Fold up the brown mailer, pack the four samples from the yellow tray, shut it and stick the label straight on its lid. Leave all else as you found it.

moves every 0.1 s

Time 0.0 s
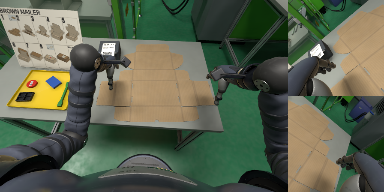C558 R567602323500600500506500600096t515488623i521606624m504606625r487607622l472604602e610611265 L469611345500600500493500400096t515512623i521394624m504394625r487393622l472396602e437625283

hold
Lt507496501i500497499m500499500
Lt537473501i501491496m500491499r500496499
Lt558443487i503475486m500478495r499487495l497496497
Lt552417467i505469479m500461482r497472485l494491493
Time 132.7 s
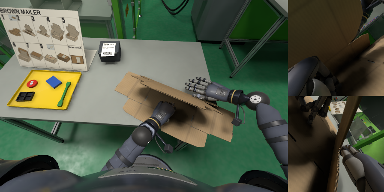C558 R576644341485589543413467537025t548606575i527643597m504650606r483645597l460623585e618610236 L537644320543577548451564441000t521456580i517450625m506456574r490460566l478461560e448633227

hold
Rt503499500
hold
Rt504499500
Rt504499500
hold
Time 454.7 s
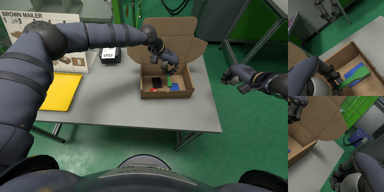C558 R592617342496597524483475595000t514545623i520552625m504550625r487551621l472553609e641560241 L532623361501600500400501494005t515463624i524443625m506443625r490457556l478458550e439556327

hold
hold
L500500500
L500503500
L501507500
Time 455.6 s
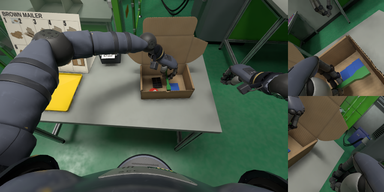C558 R592617342496597524483475595000t514545623i520552625m504550625r487551621l472553609e641560241 L532631362501600500400501495005t515463624i524443625m506443625r490457556l478458550e441561327

L502522499
L501523499
L500521500
L499515500
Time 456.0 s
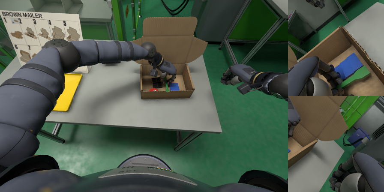C558 R592617342497597524483475595000t514545623i520552625m504550625r487551621l472553609e641560241 L533642361501600500400501495005t515463624i524443625m506443625r490457556l478458550e443567326

L500509500
hold
hold
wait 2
L499500500
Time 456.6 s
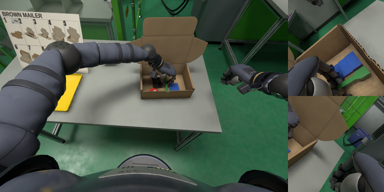C558 R592617342496597524483475595000t514545623i520552625m504550625r487551621l472553609e641560241 L533643362501600500400501495005t515463624i524443625m506443625r490457556l478458550e443569326

hold
hold
hold
L499500500500500501500
hold
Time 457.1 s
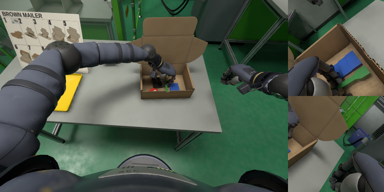C558 R592617342496597524483475595000t514545623i520552625m504550625r487551621l472553609e641560241 L532643362500600500400500495005t515463624i524443625m506443625r490457556l478458550e443568326

L499502500
L499504500
L500504501
L500503501
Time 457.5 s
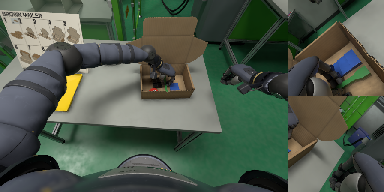C558 R592617342496597524483475595000t514545623i520552625m504550625r487551621l472553609e641560241 L532645362500600500400500495005t515463624i524443625m506443625r490457556l478458550e444569326

L500502500
L500502500
L500502500
L499502500
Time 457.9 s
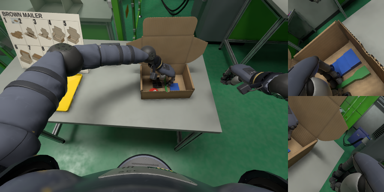C558 R592617342496597524483475595000t514545623i520552625m504550625r487551621l472553609e641560241 L532646362500600500400500495005t515463624i524443625m506443625r490457556l478458550e444570326

L499502500
hold
L500500500
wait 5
Lt501489497i498507498m500505498
L501500499t500497499i499502499m500502499
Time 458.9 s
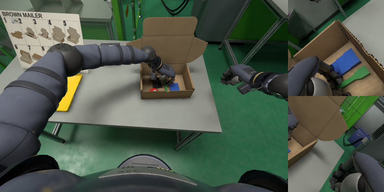C558 R592616342496597524483475595000t514545623i520552625m504550625r487551621l472553609e641560241 L532646362500600500400500495006t515463624i524443625m506443625r490457556l478458550e444570326

Lt500501500i500499500m500499500
L500500500t500502500i501498500m500498500
Lt501502500i501497500m500497500
Li500498500
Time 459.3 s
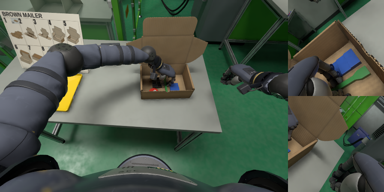C558 R592617342496597524483475595000t514545623i520552625m504550625r487551621l472553609e641560241 L532646362500600500400500495010t515465624i524441625m506440625r490457556l478458550e444570326

Lt500502500
Lt500502500m500501500
Lm500501500
L500502500
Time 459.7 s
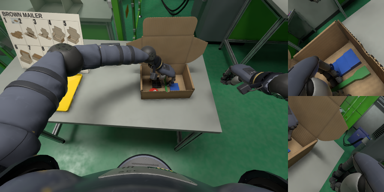C558 R592617342496597524483475595000t514545623i520552625m504550625r487551621l472553609e641560241 L532646362500600500400500495012t515467624i524440625m506440625r490457556l478458550e444570326

L500505500
L500508500
L500509499
hold
L499510499
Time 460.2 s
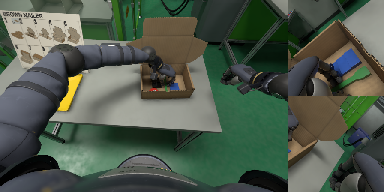C558 R592616343497597525483475595000t514545623i520552625m504550625r487551621l472553609e641560241 L533646362500600501400500495013t515467624i524440625m506440625r490457556l478458550e445570326

Lt500499500
hold
Lt499499500
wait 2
Rt504513496i500496498
Rt519519493i501512502m500508503r500503501
Rt536528484i504549500m499537507r497523505l496507501
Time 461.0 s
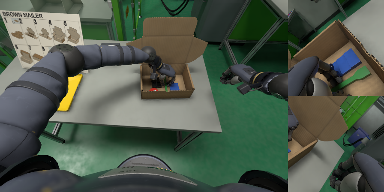C558 R592616343497597525483475595000t521551622i522561627m504554626r487553622l472553609e641560242 L533646363500600501400500495012t515467624i524440625m506440625r490457556l478458550e445570326

Rt543537472i505576481m498575498r495557501l486531500
Rt530539463i505574469m500588479r495578485l487552490 Li501499500
Rt510534463m501566472r498566476l492556479
Rt498522476i501519483r500541474l498537480
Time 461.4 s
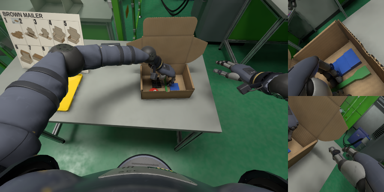C558 R592616343497597525483475595032t562597581i527641600m503647609r482634609l459609598e641560242 L533646363500600501400500495012t515467624i524440625m506440625r490457556l478458550e445570326

Rt498510488i499503497m501509492r501515487l499515489 Lt499499500i500499500
Rt501497502i494484515m500486510r500499500l500504496 L500510499
Rt498481511i490452529m500441521r502460519l502488508
Rt486467514i491421527m501404496r505414505l509451512 L500510499500501500500
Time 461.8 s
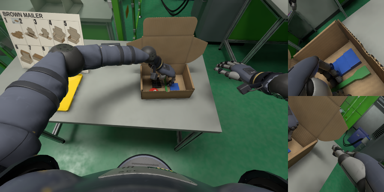C558 R592616343497597525483475595008t558592584i519614620m504615624r484620615l460611595e641560242 L533646363500600501400500495012t515467624i524439625m506440625r490457556l478458550e445570326

Rt472457506i496424512m502412461r507407469l517425487
Rt469460495i500452500m502450453r506438450l515437463
Ri501483497r503479461l513470458
Ri500496499m501497492
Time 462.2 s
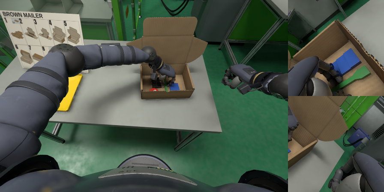C558 R592616343497597525483475595000t528547584i517549625m506544579r490540571l477539564e641560242 L533646363499600501400499495012t515467624i524439625m506440625r490457556l478458550e445570326

Rt493495498m500499494r500500494l501499494 Li499500500
R501501503500500501500t497498498i500498499r500501496l501500497 Lt498499500
R503501507502499504500
R504501513504497507500t498499498 Li500500501
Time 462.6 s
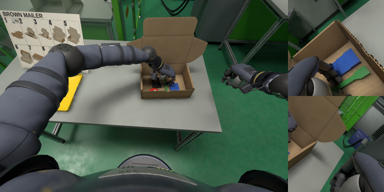C558 R593616344493596527483472595000t523544582i517548624m506543574r490541567l478539560e641560242 L533646362499600501400499495012t515467624i523439625m506440625r490457556l478458550e445570326

R504501517506496509500i500499500 Lt499499501
R505501520508495512500i500498499
R505501520509495513500i500498500 Li501500500
R505500519508496511500i500501500 Lt499499500
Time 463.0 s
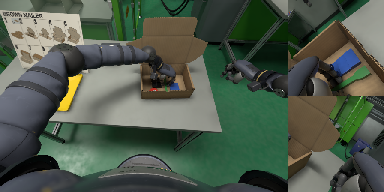C558 R593616352474589537482458589000t522544581i517546624m506543574r490541567l478539559e641562243 L533646363499600501400499495012t515466625i524440626m506440625r490457556l478458550e445570326

R503500514505497508500i500500501
R503500512504498506500i500501500
R503502510504499505500
R502502509503498505500e498512502 Lt499499499
